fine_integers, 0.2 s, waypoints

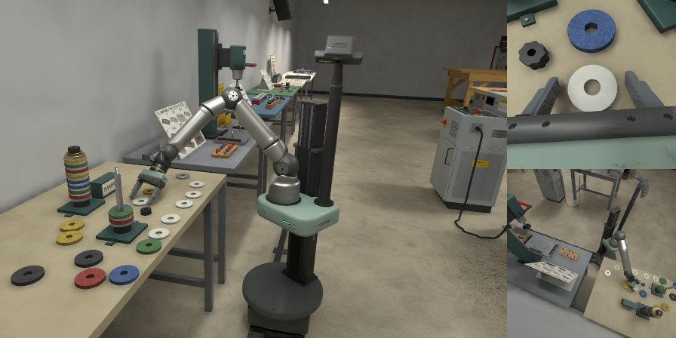R 624 -230 18, 70 22 -68, 30 -95 0, 88. Base. Camera 1170 996 601, -65 -69 -33, -74 67 3
62443,-22987,1793,-27413,-4198,-11956,8847,0,0,0

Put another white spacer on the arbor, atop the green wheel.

62433,-23014,1791,-27416,-4192,-11952,4847,1,1,0
